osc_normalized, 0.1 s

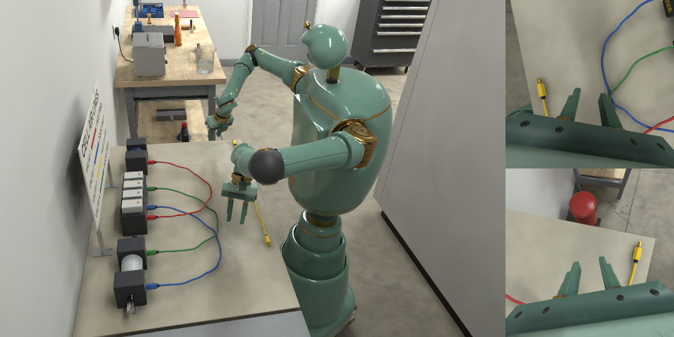R 392 -382 947, 19 -38 -91, -90 -43 -1, 34. L 391 172 944, 18 38 -91, 91 -42 1, 34. Base. Camera 588 1164 1843, -20 -80 -57, -98 20 5

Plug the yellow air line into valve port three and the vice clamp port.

[-0.104, -0.049, -0.002, 0.000, 0.002, -0.108, 0.37, -0.104, 0.031, -0.003, -0.003, 0.002, 0.104, 0.38, 0.000, 0.000, 0.000]
